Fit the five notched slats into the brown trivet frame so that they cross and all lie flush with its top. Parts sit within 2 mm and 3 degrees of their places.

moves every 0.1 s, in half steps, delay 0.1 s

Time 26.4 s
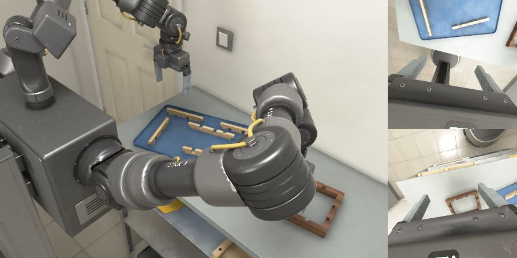C539 R552667389500600500427500568110e526588333 L485654492500600500573500432110e419568500

B500500583
B500500583
L498500500 B500500585
L498500500 B500500585
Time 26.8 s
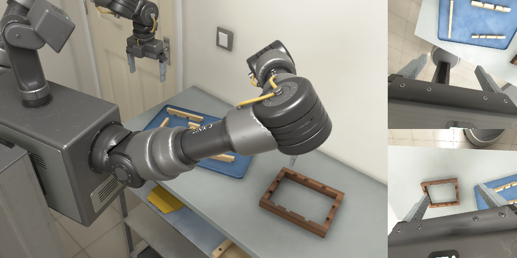C539 R553666430500600500411500546110e541588365 L461654511500600500589500454110e398568501

B500500583
B500500581
B500500579
B500500574
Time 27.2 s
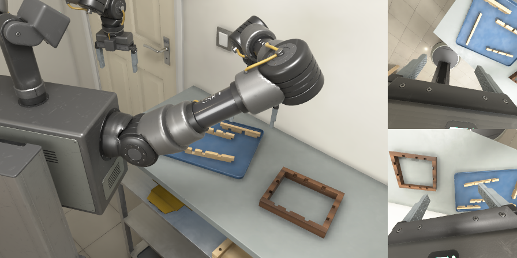C539 R546667462500600500403500526110e548588400 L438654521500600500597500474110e376568497

B500500570
B500500564
B500500559
B500500551
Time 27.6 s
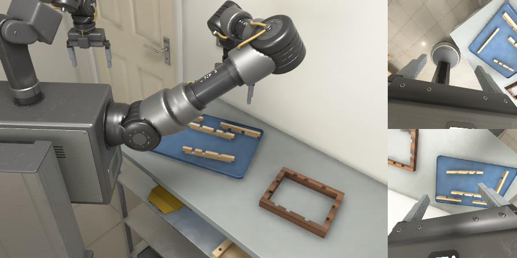C539 R530666493500600500400500503110e548588431 L412654526500600500600500497110e359568490

R502500498 L502500498 B500500545
B500500537
R502500498 B500500529
R502500498 L502500500 B500500521
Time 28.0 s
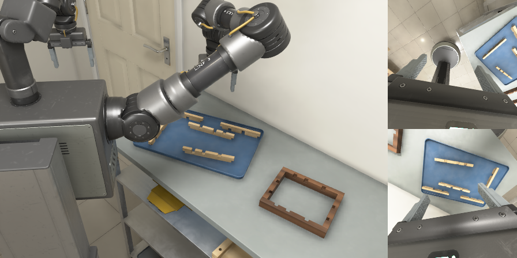C539 R519666508500600500400500490110e544588450 L398654526500600500600500509110e349568483

R502500498 B500500512
R502500498 L502498500
hold
hold
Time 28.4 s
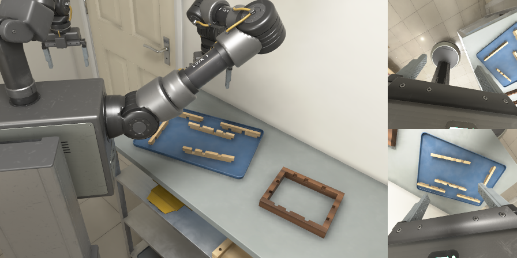C539 R516667511500600500401500487110e542588456 L394654526500600500599500513110e346568481

L500500500
hold
hold
R499510496500492500500e497496497
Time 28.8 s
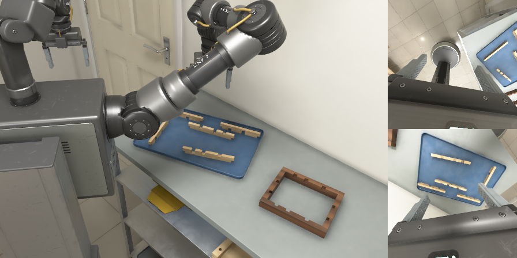C539 R517667511500600500401500487110e542588456 L395654526500600500599500512110e346568481

R502524491500484500500e496492493
R503540487500474500500e498494492
R502548483500468500495e503500495
R502552481500464500500e510514498
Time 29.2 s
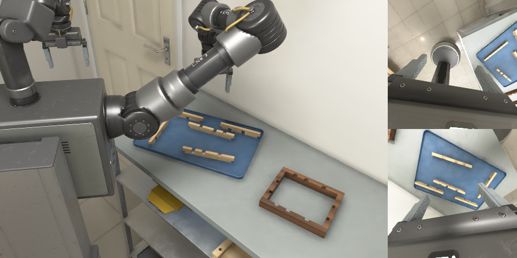C539 R517672510500600500403500475110e542587455 L395654526500600500599500512110e346568481

R502550483500462500479e516524499
R501550485500462500500
R503550485500464500478
R502552483500464500500
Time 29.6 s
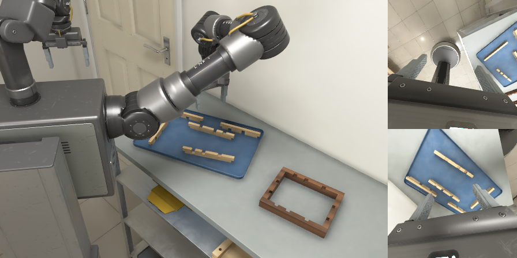C539 R518682506500600500413500451082e544591455 L395654526500600500599500512110e346568481

R503552485500464500481
R501552485500462500500
R501554484500462500481
R501552484502464500500
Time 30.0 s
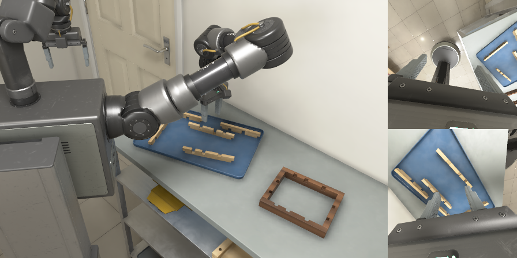C539 R518693503500600499428500430049e548598456 L395654526500600500599500512110e346568481

R501552484502464500494
R501552484500464500500
R501550484500464500500
R498550482500464500500
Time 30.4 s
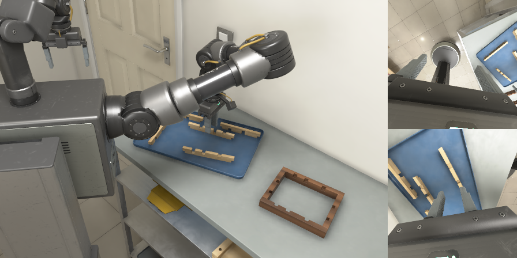C539 R518704500500600500448500415036e552607457 L395654526500600500599500512110e346568481

R498550482500464500500
R501542484500472500500
R502530489500480500500
R499516496
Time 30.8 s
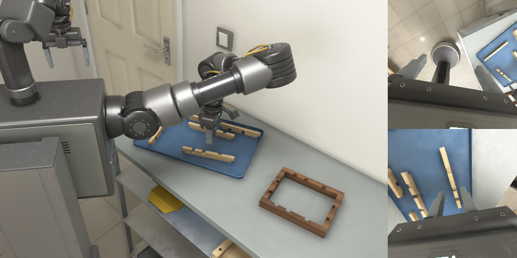C539 R518713497500600500468500405036e555615457 L395654526500600500599500512110e346568481

R500506498500496498500
hold
hold
hold
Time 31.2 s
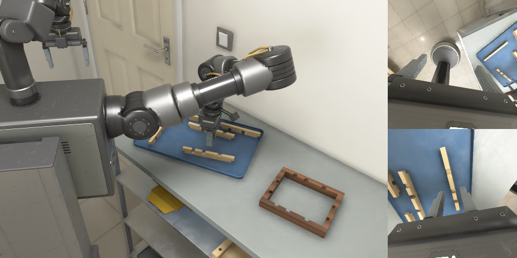C539 R518714496500600500471500404036e555617458 L395654526500600500599500512110e346568481

R500518500
R498536502
R498552502
R498558502
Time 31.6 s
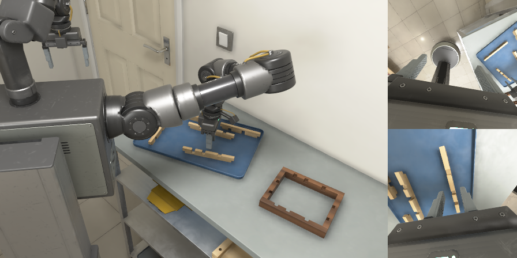C539 R518719497500600500471500404036e556620459 L395654526500600500599500512110e346568481

R500558502e505548513
R500550502e501524516
R500536502502500500500e499512513
R498526502
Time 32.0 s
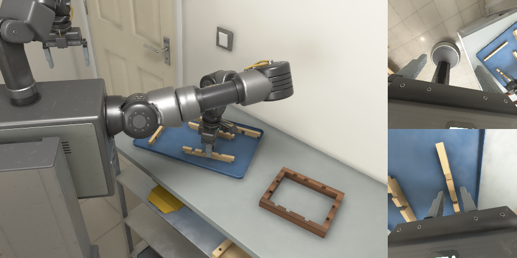C539 R518730497500600499471500404036e557629462 L395654526500600500599500512110e346568481

R498514500
R500504500
hold
R500500500500500500464
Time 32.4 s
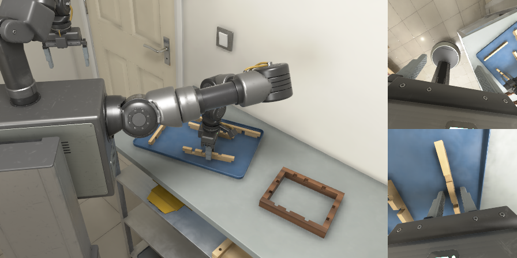C539 R518732497500600500471500404036e557631462 L395654526500600500599500512110e346568481

hold
hold
hold
hold
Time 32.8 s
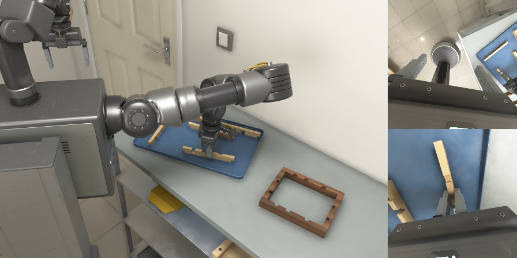C539 R518732497500600500471500404011e557631462 L395654526500600500599500512110e346568481

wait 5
R498498500
hold
R498500500
R498500500
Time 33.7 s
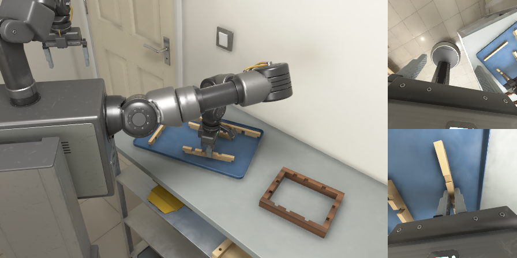C539 R518732497500600500471500404011e557631463 L395654526500600500599500512110e346568481

hold
hold
R500482500
R500462500
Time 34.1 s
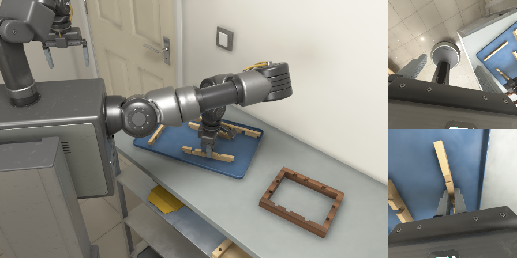C539 R518732497500600500471500404011e557631463 L395654526500600500599500512110e346568481

R498440502
R502430498e493432485
R521440485498504500500e489414470
R545460470498506500500e489416451
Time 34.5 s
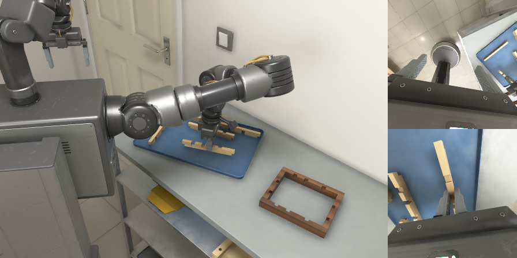C539 R518722498500600501471501404011e556623461 L395654526500600500599500512110e346568481

R562478458500508500500e489424439
R569486452500510500500
R571492448500510500500
R569494450500510500500
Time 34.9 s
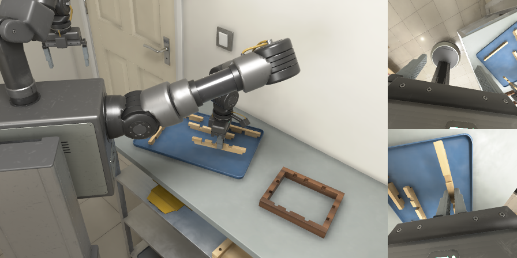C539 R529716491500600500466500406011e554608450 L395654526500600500599500512110e346568481

R567496451500510500500
R567498453498510500500
R569498452498510500500
R571498452500510498500
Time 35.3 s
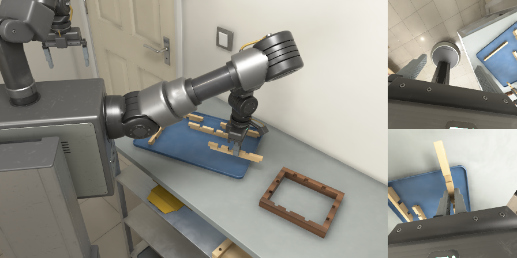C539 R541715482500600500460500408011e551600440 L395654526500600500599500512110e346568481

R569498452500510498500
R567498451500510498500
R567498451500508500500
R569498450500508500500
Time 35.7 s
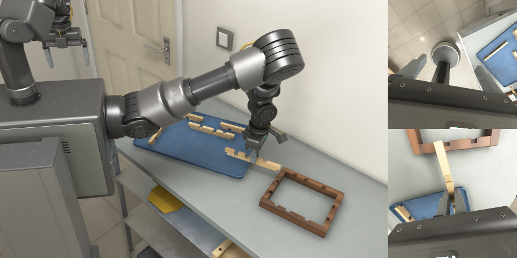C539 R556715471500600500453500412011e549596433 L395654526500600500599500512110e346568481

R569498452500510500500
R569498452500510498500
R567500453500508498500
R567500453500508500500
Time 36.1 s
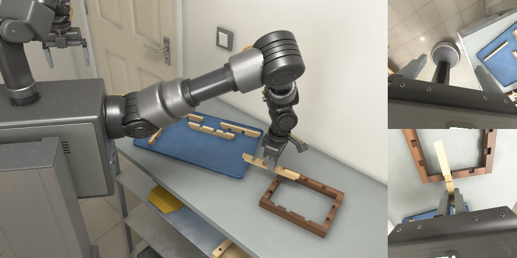C539 R570715462500600500448500415011e549596429 L395654526500600500599500512110e346568481

R566502453500508500500
R566506455500506500500
R567508453500504498500
R568508455500504498500
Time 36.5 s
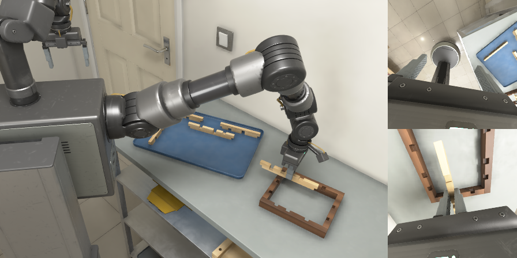C539 R584716452500600500444500417011e550598427 L395654526500600500599500512110e346568481

R555506463
R540506475
R519502486
R505500495
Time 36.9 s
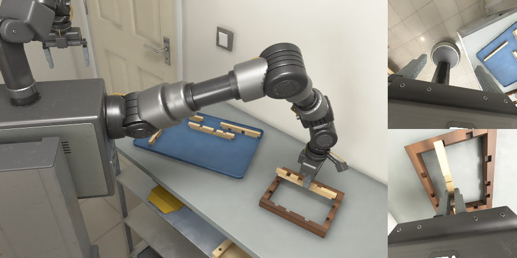C539 R595717445500600500442500418011e552602427 L395654526500600500599500512110e346568481

hold
hold
R500508500
R500518502
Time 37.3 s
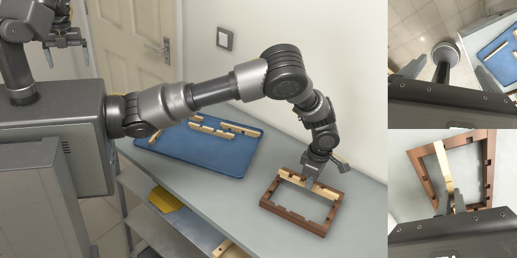C539 R596717444500600500442500418011e552603426 L395654526500600500599500512110e346568481

R500524502500498502500
R500520502
R500516500
R500512500
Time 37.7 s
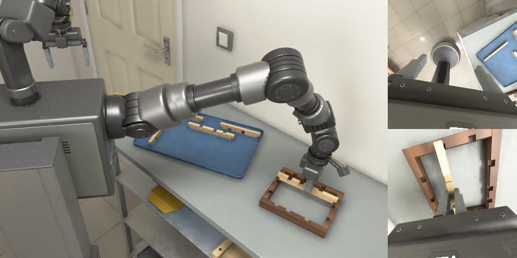C539 R596721445499600500443499418011e553606427 L395654526500600500599500512110e346568481

R500510498
R500506498
hold
hold
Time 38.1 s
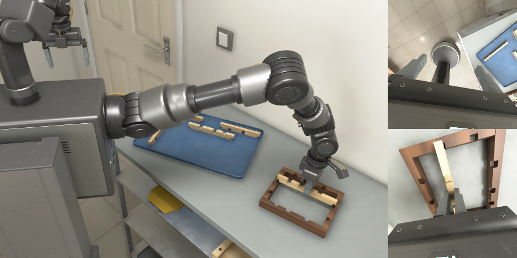C539 R596724444500600500443499418011e554607428 L395654526500600500599500512110e346568481

hold
R498502500
R498506500
R498508500
R500510500
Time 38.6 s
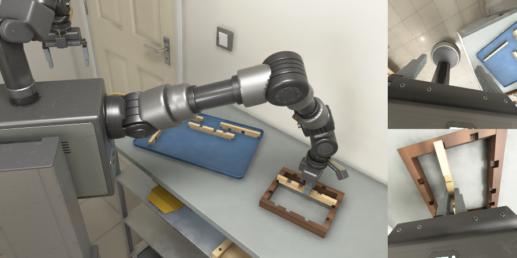C539 R596725444500600500443499418011e554608428 L395654526500600500599500512110e346568481

R500510500502502500500
R500510500
hold
hold
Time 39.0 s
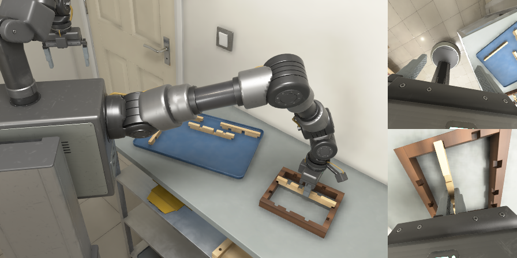C539 R596727445500600501442500418011e555609428 L395654526500600500599500512110e346568481

hold
R498500500
R498502498
R498502498500498500500
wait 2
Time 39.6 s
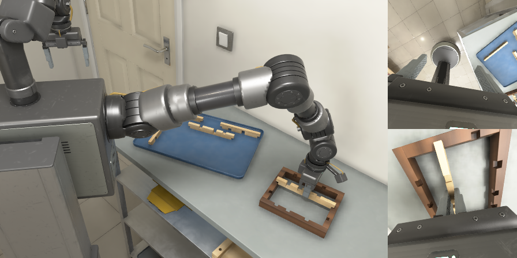C539 R596727444500600500442500418011e555610428 L395654526500600500599500512110e346568481

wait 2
R500500498
R500502498
R500504500
R498504500
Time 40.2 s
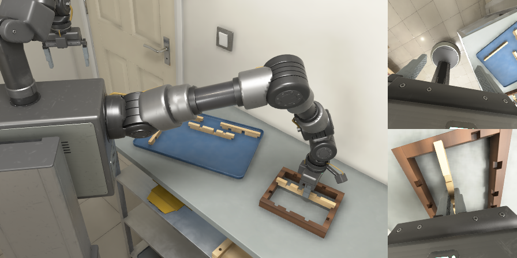C539 R596727444500600500443500418011e555610428 L395654526500600500599500512110e346568481

R498506500
R498506500
R498508500
R500498500
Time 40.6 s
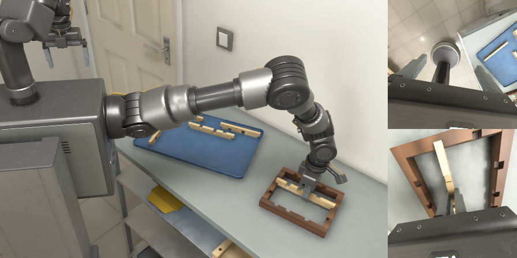C539 R596728444499600501443500418011e555610428 L395654526500600500599500512110e346568481

hold
hold
hold
hold
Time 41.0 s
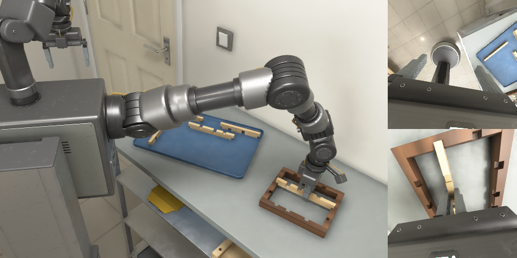C539 R596728444500600500443500418011e555610428 L395654526500600500599500512110e346568481

hold
R498500500
hold
R500502500
R500504500
R500506500
R500508500
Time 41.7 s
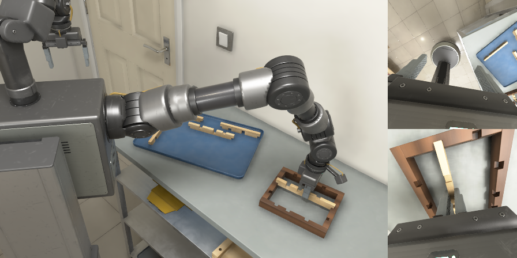C539 R596728444499600501443500418011e555611428 L395654526500600500599500512110e346568481

R500510500
R500512500
R500512502
R500512502
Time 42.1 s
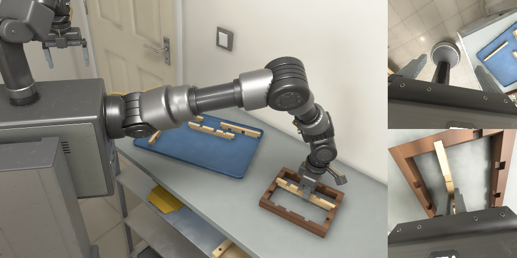C539 R596729444499600501443500418011e555611428 L395654526500600500599500512110e346568481

R500510500
R500512500
hold
R502502500500500500500
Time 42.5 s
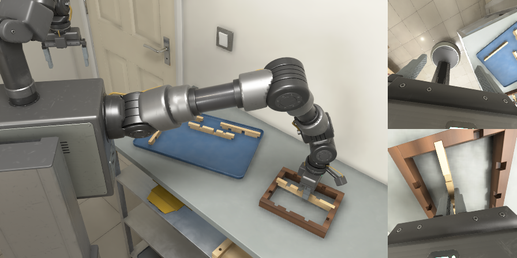C539 R596730444499600501443501418011e556612428 L394654526500600500599500512110e346568481

R500502500498500498500
hold
hold
hold
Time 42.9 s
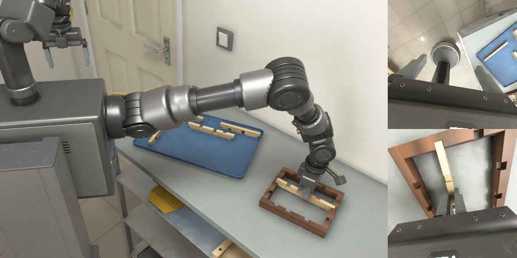C539 R596730444500600500443500418011e556612428 L395654526500600500599500512110e346568481

R500500500502500502500
R498500500500500502500
R498504500500500500500
R498510500
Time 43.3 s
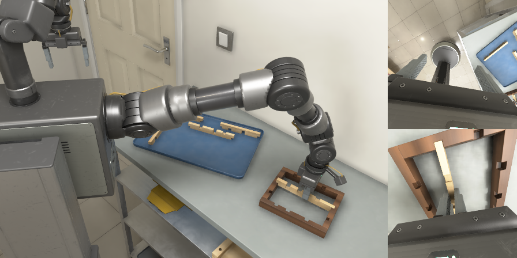C539 R596730444500600500443500418011e556612428 L395654526500600500599500512110e346568481

R498512500
hold
R500510500
R500510500
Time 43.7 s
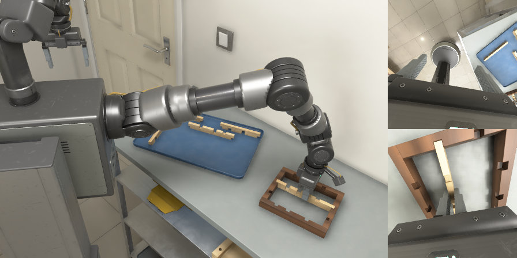C539 R596731444501600500443500418011e556612429 L394654526500600500599500512110e346568481

R500510500
R500510500
R500512500
hold
R500514500
hold
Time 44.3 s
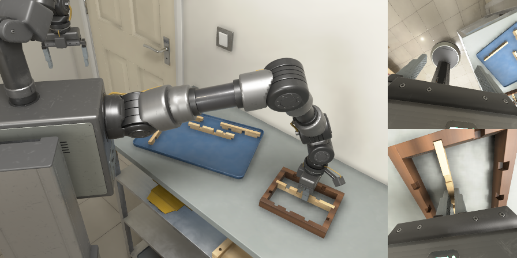C539 R596731444501600500443501418011e556613429 L394654526500600500599500512110e346568481

hold
R500512500
R500510500500502502521
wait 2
R500508502500500502500
hold
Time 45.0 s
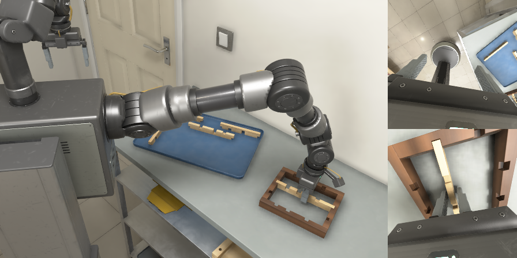C539 R596732444501600500442500418022e556614429 L394654526500600500599500512110e346568481

hold
hold
hold
hold
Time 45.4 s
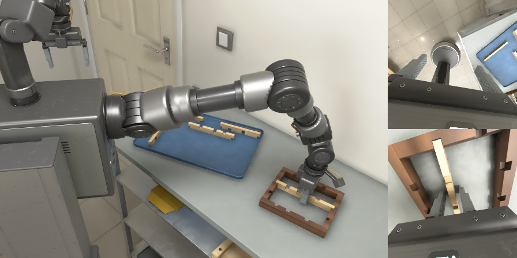C539 R596732445500600500442500418032e556614429 L395654526500600500599500512110e346568481

hold
hold
R500478498
R500456498
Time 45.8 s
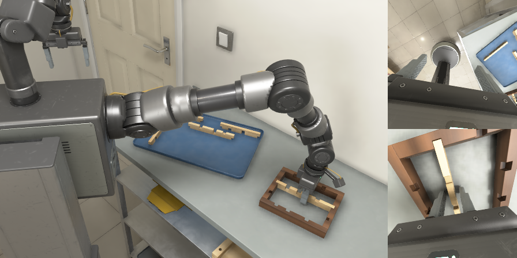C539 R596733445500600500442500418032e556614429 L395654526500600500599500512110e346568481

R500428498
R494420501
R476434524500498500500
R454460551
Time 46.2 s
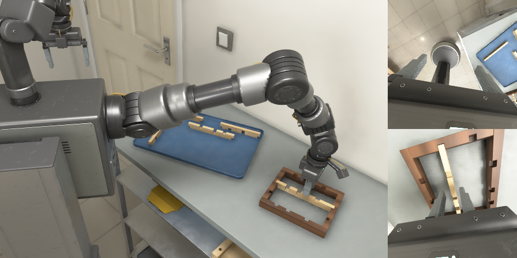C539 R596721445500600500442500418032e553605427 L395654526500600500599500512110e346568481

R441480568500496502500
R440488572500494500500
R438494575500494500500
R438498575500496500500
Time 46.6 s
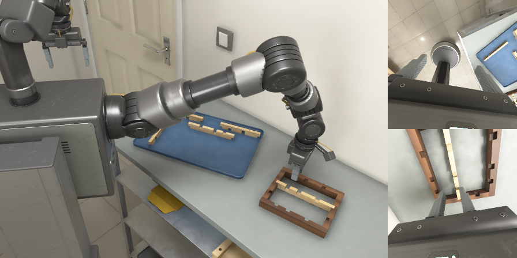C539 R586715456500600500444500417032e550598429 L395654526500600500599500512110e346568481

R440498572500496502500
R440498572500494502500
R440500572
R438502573500496500500
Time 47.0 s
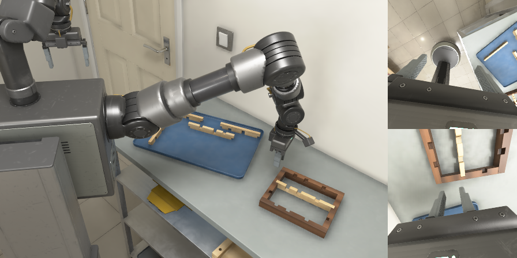C539 R574714471500600500447500415032e550598434 L395654526500600500599500512110e346568481

R438502575500494500500
R440498574500494500500
R438498575500496500500
R438500573500496500500
